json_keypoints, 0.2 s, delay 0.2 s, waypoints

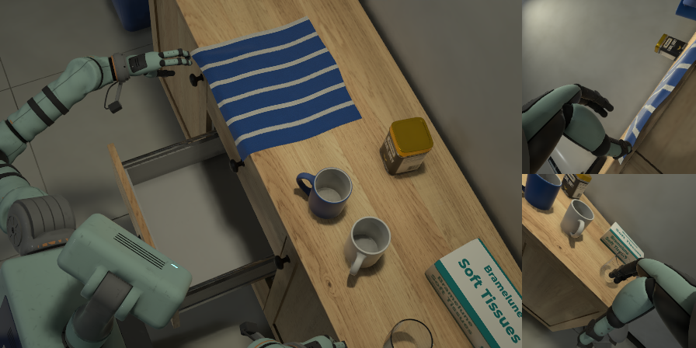R 468 -160 952, 0 0 -100, 100 0 0, 81, tips 13 -10 103, 18 89 104, 3 90 105. L 499 550 832, 82 -2 -57, -55 23 -80, 50, tips 13 -8 105, 18 -71 105, 3 -71 105. Camera 208 -305 2200, 23 36 -90, 91 -40 8
{"right": {"points": [468.5, -160.1, 1071.9, 418.1, -160.2, 951.9, 518.7, -160.1, 951.8], "thumb": [12.6, -10.4, 103.3], "index": [17.8, 89.0, 104.3], "middle": [3.4, 89.6, 105.3]}, "left": {"points": [400.1, 552.6, 900.8, 479.1, 558.1, 804.1, 518.0, 542.1, 860.3], "thumb": [12.6, -7.9, 104.6], "index": [17.8, -70.6, 105.4], "middle": [3.3, -70.7, 105.0]}}

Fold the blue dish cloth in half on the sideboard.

{"right": {"points": [469.5, -160.8, 1070.6, 419.0, -161.0, 950.7, 519.6, -160.9, 950.6]}, "left": {"points": [388.1, 592.7, 817.8, 499.6, 599.0, 761.6, 512.5, 586.9, 829.4], "thumb": [12.6, -7.4, 104.6], "index": [17.8, -70.8, 105.4], "middle": [3.3, -70.8, 105.0]}}
